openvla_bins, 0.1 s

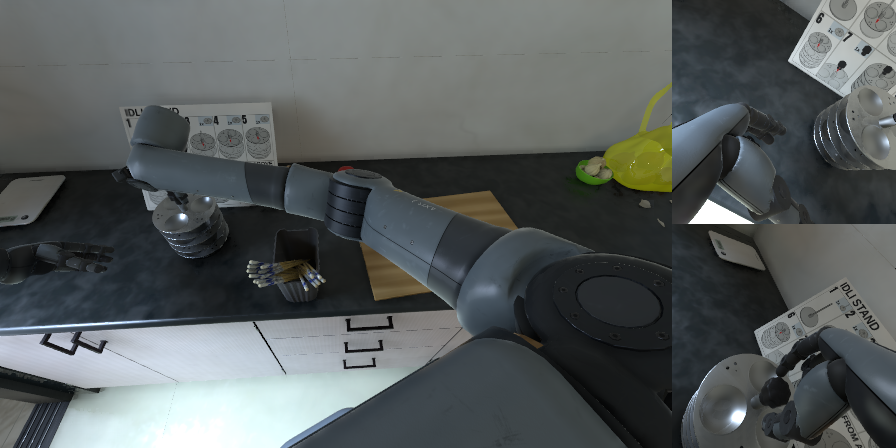R -375 -76 659, 1 63 77, -71 -54 45, 28, tips 17 16 123, 26 77 125, 6 44 75, -13 40 66. L -499 78 594, 81 25 54, 52 14 -84, 96, tips 17 13 122, 29 -106 123, 6 -107 125, -18 -107 121. Camera 657, 0 -64 -77

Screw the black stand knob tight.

127 128 128 128 109 106 75 128 128 128 128 128 128 128 128 128 128 128 128 128 128 128 128 128 128 255 128 128 128 128 128 128 128 128 128 128 128 128
